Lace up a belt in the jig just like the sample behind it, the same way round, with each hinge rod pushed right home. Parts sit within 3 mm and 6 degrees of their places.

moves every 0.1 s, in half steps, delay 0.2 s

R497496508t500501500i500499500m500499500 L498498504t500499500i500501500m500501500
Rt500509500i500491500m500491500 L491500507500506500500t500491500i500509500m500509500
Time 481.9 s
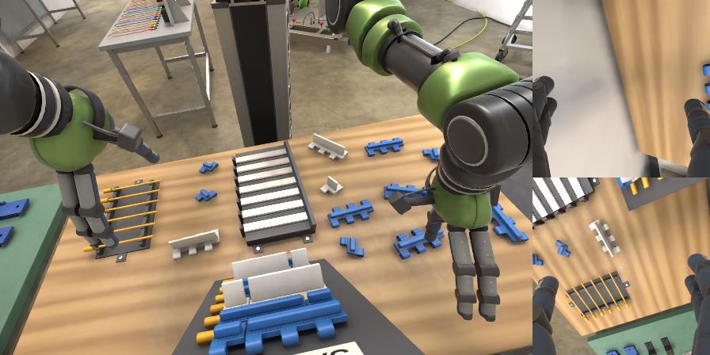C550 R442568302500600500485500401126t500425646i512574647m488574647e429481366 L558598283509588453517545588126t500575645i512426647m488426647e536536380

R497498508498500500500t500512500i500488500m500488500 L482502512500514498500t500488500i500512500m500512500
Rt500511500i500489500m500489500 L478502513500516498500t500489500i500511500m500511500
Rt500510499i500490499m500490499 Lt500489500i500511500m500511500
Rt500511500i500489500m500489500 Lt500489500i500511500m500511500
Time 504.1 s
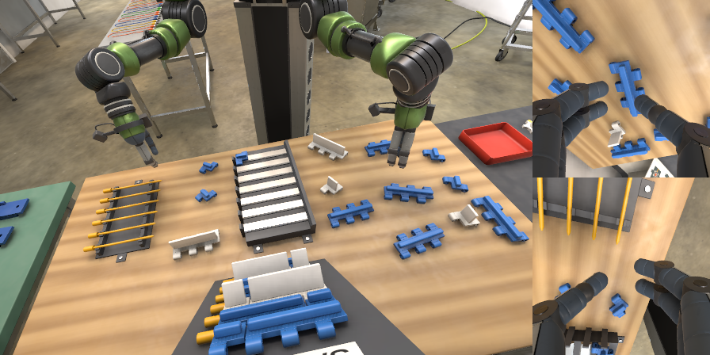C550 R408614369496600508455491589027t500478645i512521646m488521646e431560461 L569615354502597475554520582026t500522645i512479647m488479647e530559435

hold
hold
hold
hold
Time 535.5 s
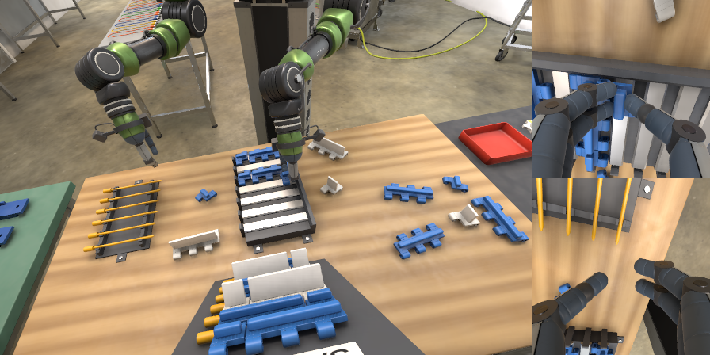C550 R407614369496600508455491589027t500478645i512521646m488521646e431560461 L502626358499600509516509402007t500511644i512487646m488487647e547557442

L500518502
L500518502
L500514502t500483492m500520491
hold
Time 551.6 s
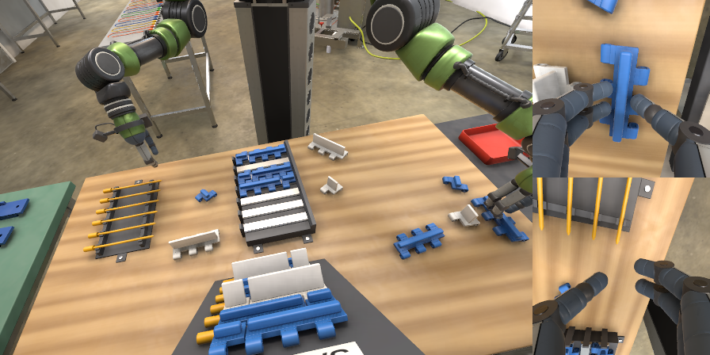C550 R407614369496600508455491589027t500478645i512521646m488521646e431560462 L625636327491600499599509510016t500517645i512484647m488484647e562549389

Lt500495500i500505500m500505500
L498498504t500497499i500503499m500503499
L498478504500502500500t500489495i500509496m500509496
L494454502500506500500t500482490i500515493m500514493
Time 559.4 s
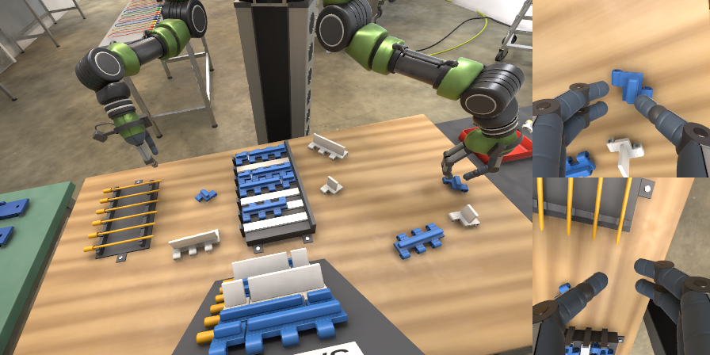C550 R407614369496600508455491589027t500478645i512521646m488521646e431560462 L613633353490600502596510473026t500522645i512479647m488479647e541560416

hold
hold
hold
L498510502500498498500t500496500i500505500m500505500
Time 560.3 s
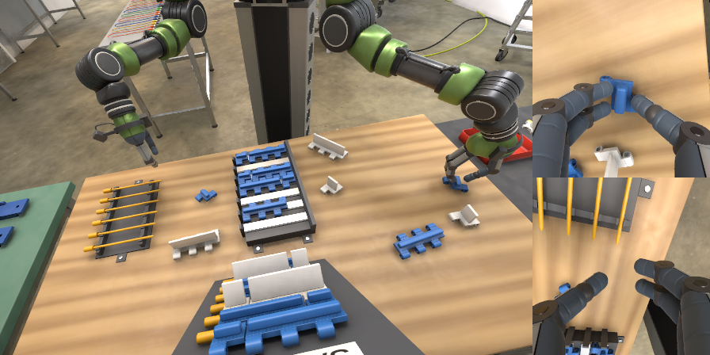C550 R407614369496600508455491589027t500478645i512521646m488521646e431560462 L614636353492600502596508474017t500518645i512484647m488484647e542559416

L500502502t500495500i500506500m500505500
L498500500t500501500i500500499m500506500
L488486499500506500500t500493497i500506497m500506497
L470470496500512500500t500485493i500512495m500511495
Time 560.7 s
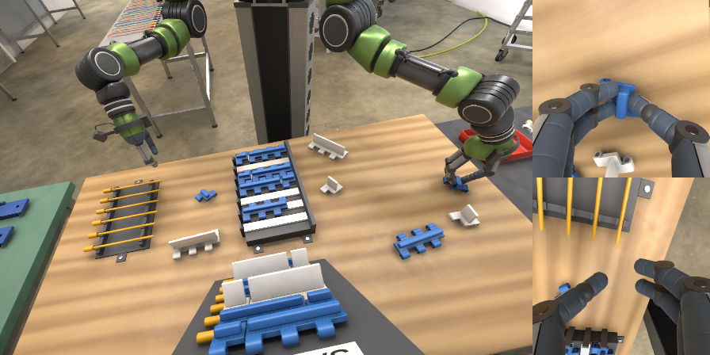C550 R407614369496600508455491589027t500478645i512521646m488521646e431560462 L614637353492600502596508474009t500515646i512489647m488488647e542559415

L435460493500522500500t500478489i500516493m500515492
L401460490500530500500t500480490
L373468486500538500500i500516493m500516492
L360474485500542500500
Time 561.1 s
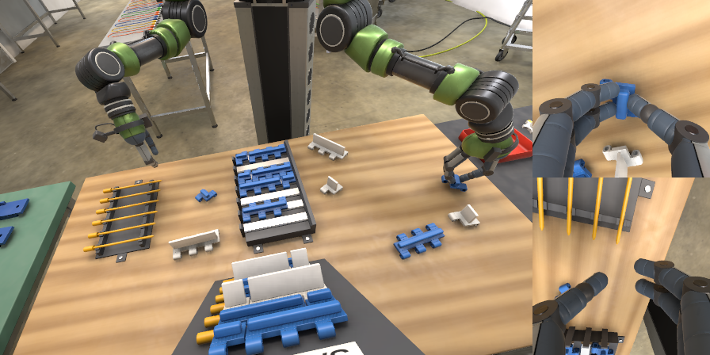C550 R407614369496600508455491589027t500478645i512521646m488521646e431560461 L608633352492600503594508467007t500513644i512490646m488489647e537560420

L356478483500542502500m500517492
L356480483500542502500
L356482483500542502500
L356482481498542502500
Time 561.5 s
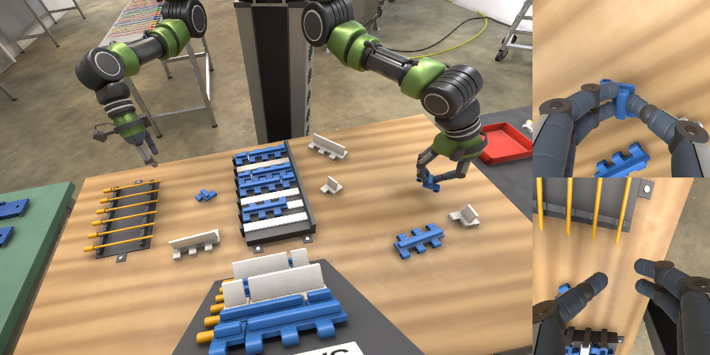C550 R407614369496600508455491589027t500478645i512521646m488521646e431560462 L586629349494600505585508447006t500513644i512490646m488489647e530560430

L356482481498542502500
L354482481498544502500
L354482483500544502500
L354482481500544502500
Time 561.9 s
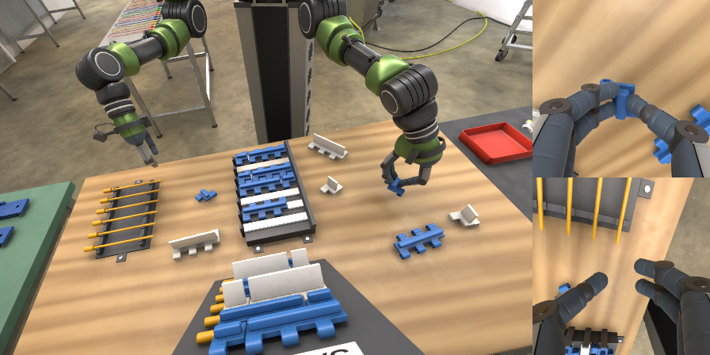C550 R407614369496600508455491589027t500478645i512521646m488521646e431560462 L566627346495600506572508431006t500513644i512490646m488489647e530559437

L354482483500542504500
L354482481500542504500
L354480481500542504500
L356482481500542502500
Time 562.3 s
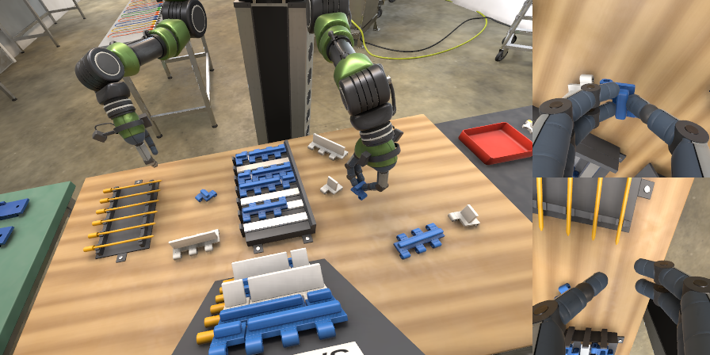C550 R407614369496600508455491589027t500478645i512521646m488521646e431560461 L540623343497600507551508415006t500513644i512490646m488489647e535558440

L358488483500542502500
L364498482500540502500
L393518486500532502500
L427532490500524504500
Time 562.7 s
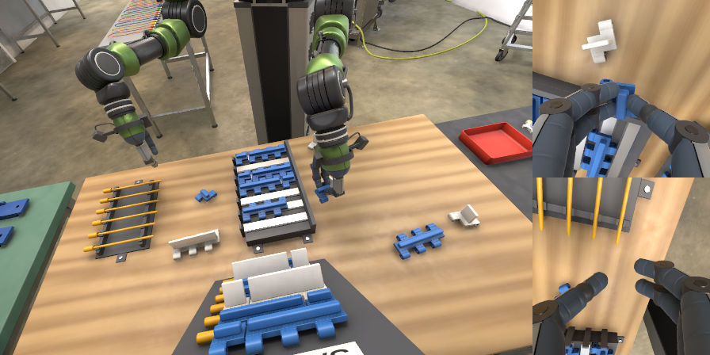C550 R407614369496600508455491589027t500478645i512521646m488521646e431560462 L518621340499600508530508405006t500513644i512490646m488489647e538559434

L462532497500514504500
L484520499
hold
hold
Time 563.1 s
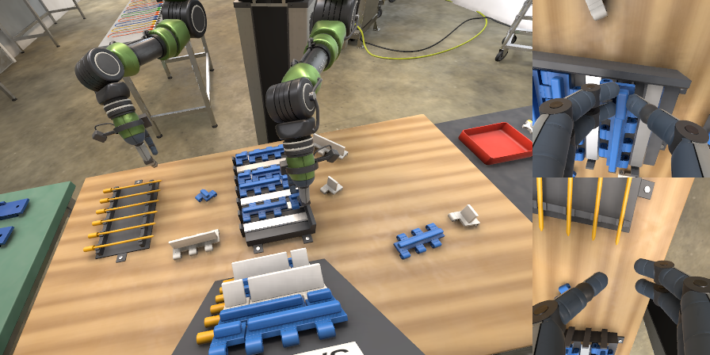C550 R407614369496600508455491589027t500478645i512521646m488521646e431560462 L506625338499600509517509402006t500513644i512490646m488489647e537560430

hold
L500504500502502500500
L500508500504502502500
L500514502
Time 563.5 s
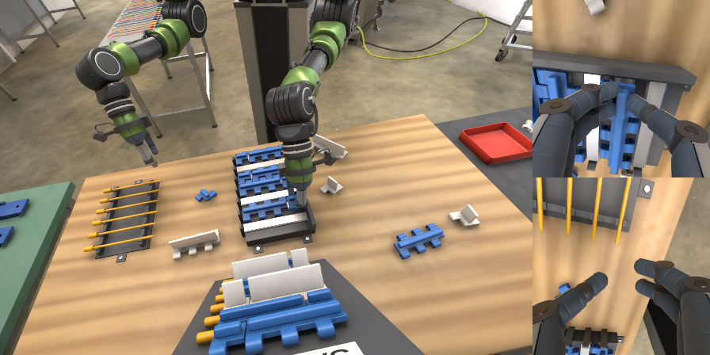C550 R407614369496600508455491589027t500478645i512521646m488521646e431560462 L506626338498600509517509402006t500513644i512490646m488489647e537560430

L502518502
L502516502502500500500t500482492m500518491
L500512502
L500508502
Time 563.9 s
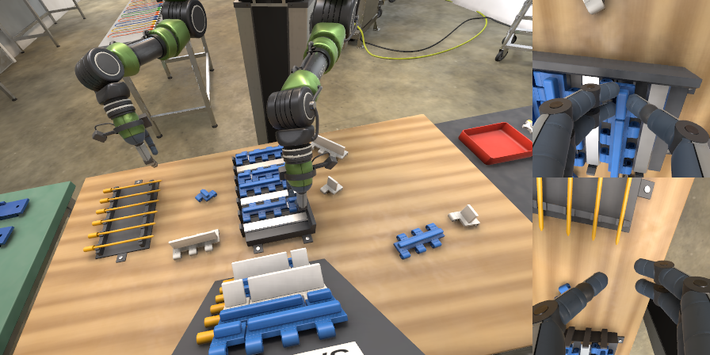C550 R407614369496600508455491589027t500478645i512521646m488521646e431560462 L506629338498599511516511402006t500513644i512490646m488489647e537560429

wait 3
Lt500491496i500508497m500509496
L500502502t500499500i500501500m500501500
L500500502t500502500i500499500m500498500
L500498502t500503500i500497500m500497500
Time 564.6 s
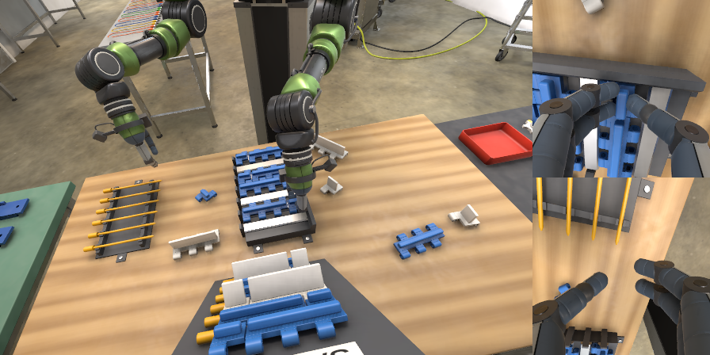C550 R407614369496600508455491589027t500478645i512521646m488521646e431560462 L506630338498599511516511402007t500513644i512489646m488489647e537560428

L500496502t500504500i500497500m500496500
L500490500t500508501i500491500m500491500
L492478499m500493500
L477466494t500504501i500494500
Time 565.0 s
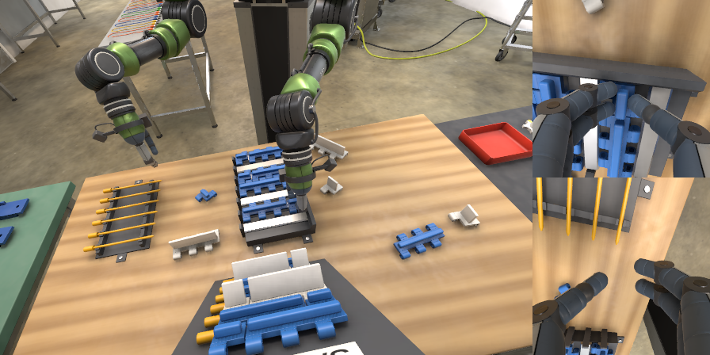C550 R407614369496600508455491589027t500478645i512521646m488521646e431560462 L506630339498599511516511402014t500517645i512486647m488485647e537560428

L447468484t500501500
L416476472498498500500
L391488464
L379494459498496500500
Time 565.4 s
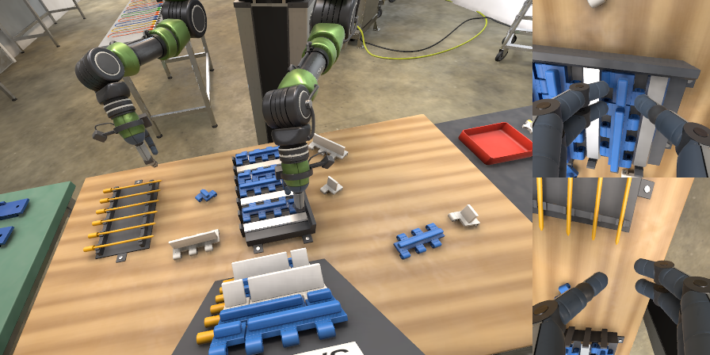C550 R407614369496600508455491589027t500478645i512521646m488521646e431560462 L501625337498599511516511402026t500522645i512479647m488479647e535560425

L372496458
L373496460498496500500
L373496460498496500500
L373498460
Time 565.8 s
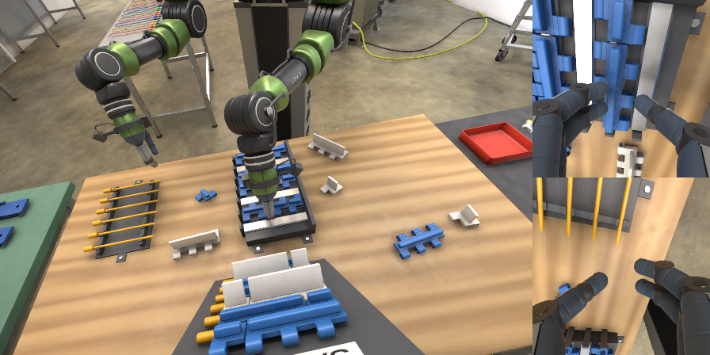C550 R407614369496600508455491589027t500478645i512521646m488521646e431560462 L482624330498599510518510402026t500522645i512479647m488479647e526559412

L373498460498496500500
L373498460
L375498459
L383502463498498500500
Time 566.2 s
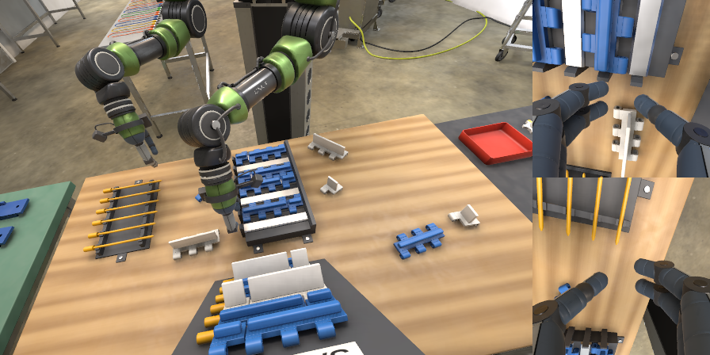C550 R407614369496600508455491589027t500478645i512521646m488521646e431560462 L464625324498600510520510402026t500522645i512479647m488479647e517556402

L405510469
L432516479498498500500
L463514489
hold
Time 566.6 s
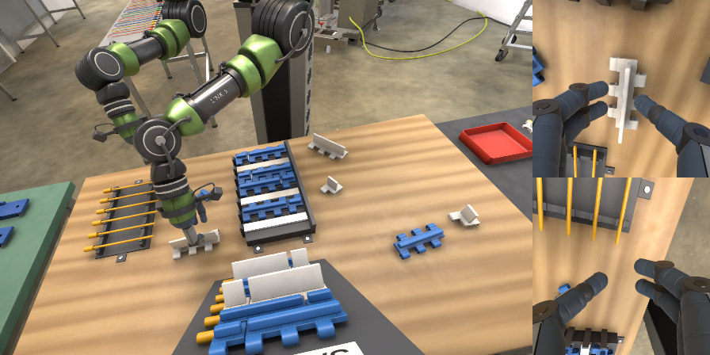C550 R407614369496600508455491589027t500478645i512521646m488521646e431560462 L443626317499600509521509403026t500522645i512479647m488479647e499546388

hold
hold
hold
hold
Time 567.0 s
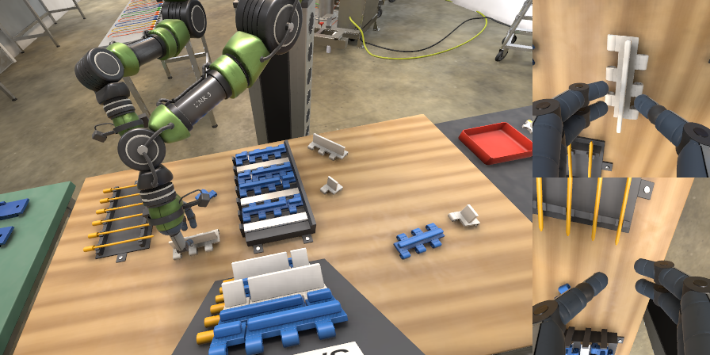C550 R407614369496600508455491589027t500478645i512521646m488521646e431560462 L440627316499600509521509403026t500522645i512479647m488479647e496544386

hold
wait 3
L504512502500498502500t500496501i500506500m500506500
L504526502t500496501
L504532502t500495500i500506500m500506500
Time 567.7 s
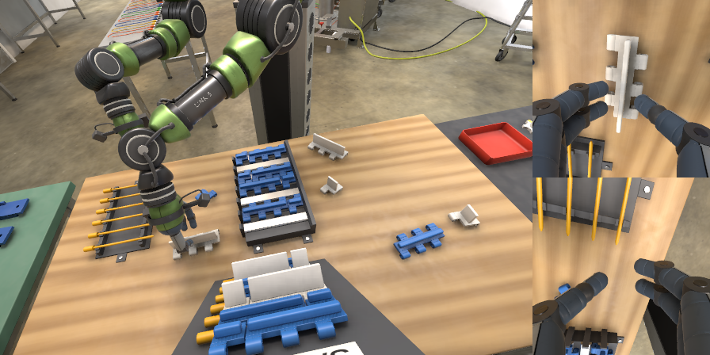C550 R407614369496600508455491589027t500478645i512521646m488521646e431560462 L440627316499600508521509403026t500522645i512479647m488479647e496544386

L504528502t500494500i500506500m500506500
L502518502t500493500i500506500m500506500
Lt500494500i500506500m500506500
Lt500494499i500506499m500507499
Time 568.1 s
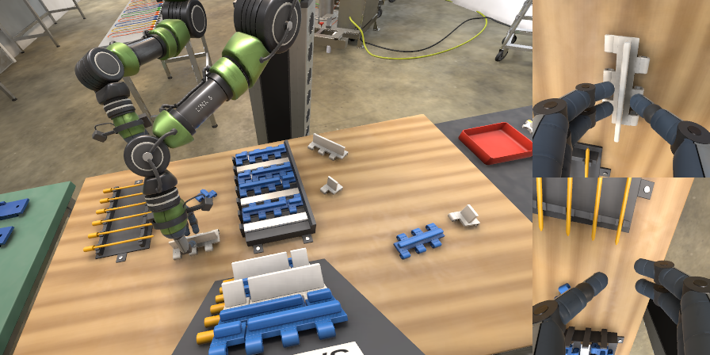C550 R407614369496600508455491589027t500478645i512521646m488521646e431560462 L440632316498600509522509403012t500516646i512486647m488487647e495543385

L502494502t500494499i500506499m500507499
L504472504t500498499i500501499m500502499
L509446511t500494497i500504498m500504498
L525426536500502500500t500489495i500508497m500508496
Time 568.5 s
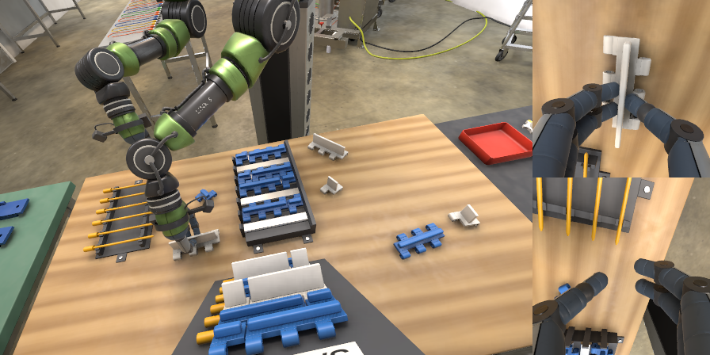C550 R407614369496600508455491589027t500478645i512521646m488521646e431560462 L440633316498600509522509403003t500511646i512491647m488492647e495543385

L543418567t500486493i500511495m500511495
L563430595500504500500t500487494i500510496
L575446615
L582464626
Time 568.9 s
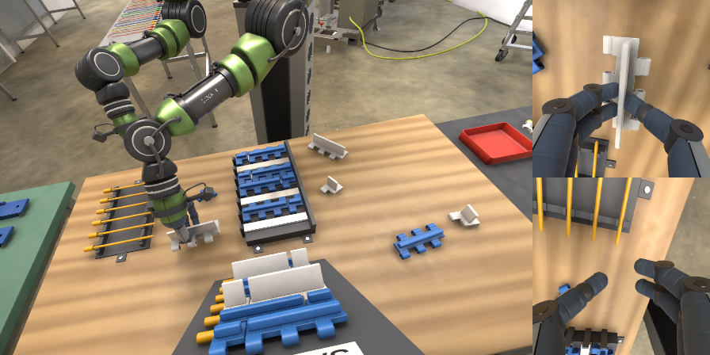C550 R407614369496600508455491589027t500478645i512521646m488521646e431560462 L443623320498600508522508403001t500510645i512491647m488492647e502548392

L584474630502504498500
L584478630
L584478630502504498500
L584478630502504500500
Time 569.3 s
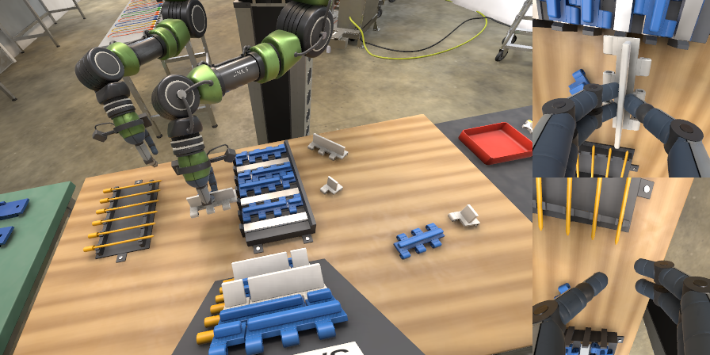C550 R407614369496600508455491589027t500478645i512521646m488521646e431560462 L457615341498600508520508402001t500510645i512491646m488492647e522559412

L584482630
L582500624502504500500
L575522613
L554546580
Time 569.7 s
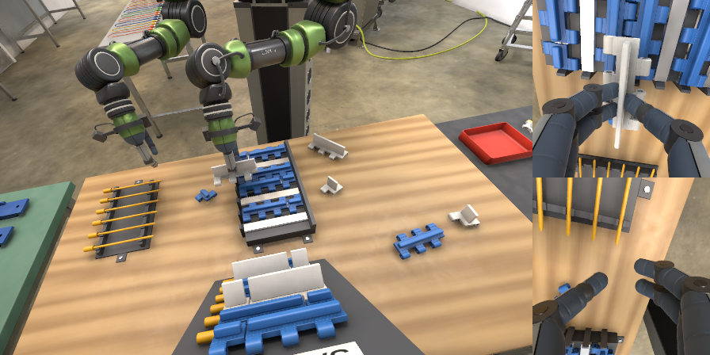C550 R407614369496600508455491589027t500478645i512521646m488521646e431560462 L470612361498600508518508402001t500510645i512491646m488492647e540560427

L532560548
L511548519
L505530508
hold
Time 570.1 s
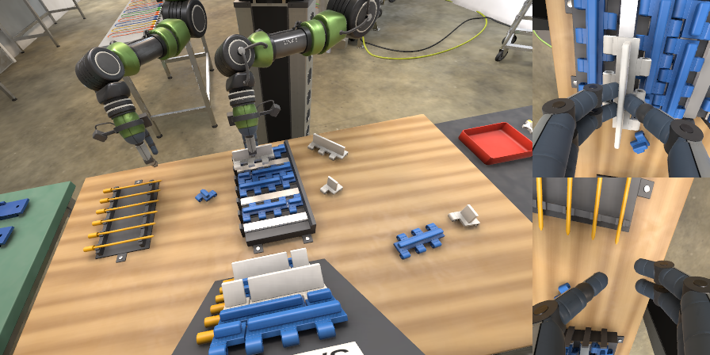C550 R407614369496600508455491589027t500478645i512521646m488521646e431560461 L478618373498600508517509402001t500510645i512491646m488492647e549558432

hold
hold
hold
L500502502500502502500
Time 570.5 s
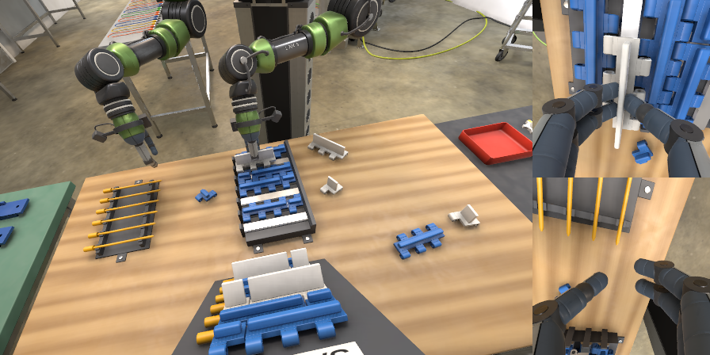C550 R407614369496600508455491589027t500478645i512521646m488521646e431560462 L478622374498600509517509402001t500510645i512491646m488492647e549558432

L500508504502504502500
L500516504502504502500
L500518504
L500518502
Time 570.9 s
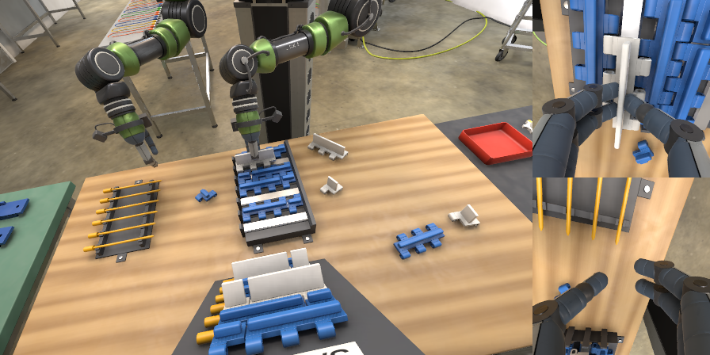C550 R407614369496600508455491589027t500478645i512521646m488521646e431560461 L478622374498600509516510402001t500510645i512491646m488492647e549558432

L500512502
hold
L502502502
hold
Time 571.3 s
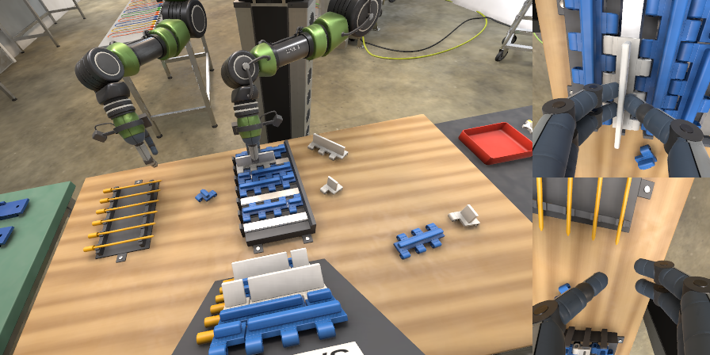C550 R407614369496600508455491589027t500478645i512521646m488521646e431560462 L478625374498599510515510402001t500510645i512491646m488492647e549558432

hold
hold
L500500502t500491497i500508497m500508497
Lt500497499i500503499m500503499
Lt500501500i500499500m500499500
